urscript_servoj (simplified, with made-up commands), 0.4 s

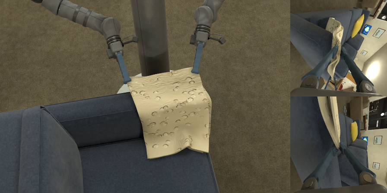R joints 17 38 -95 108 -41 -59 23, 328 -15 665, 75 50 -44, 39 22 90, 3. L joints -55 22 -15 113 -93 -27 41, 222 256 663, 88 0 -47, 46 18 87, 4. Camera 1407 499 2091, -56 -23 -79, -27 96 -9
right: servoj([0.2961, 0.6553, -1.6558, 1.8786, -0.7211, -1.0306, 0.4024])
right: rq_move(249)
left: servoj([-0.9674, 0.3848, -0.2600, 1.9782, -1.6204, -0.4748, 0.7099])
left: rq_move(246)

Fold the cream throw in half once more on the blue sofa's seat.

right: servoj([0.3842, 0.6784, -1.5976, 2.0574, -0.3131, -1.1073, 0.2075])
right: rq_move(254)
left: servoj([-0.9075, 0.6370, -0.2932, 2.2355, -0.6227, -0.6289, 0.0716])
left: rq_move(255)
